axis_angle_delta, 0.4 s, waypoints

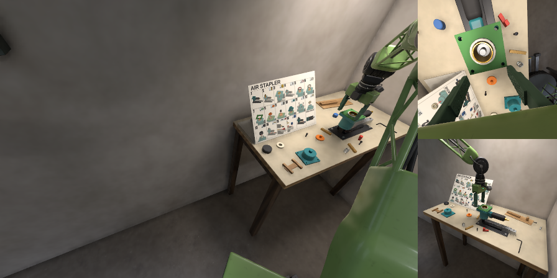R 960 -122 147, 0 0 -100, -69 -72 0, 80. Base. Head 23 45. Camera 14 227 692, 65 28 -71, 40 -92 0

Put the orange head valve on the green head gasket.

position: -6.8 7.4 -9.8; rotation: 0.22 0.72 -0.66 0.6; gripper: 2.8
base: 0.0 0.0 0.0
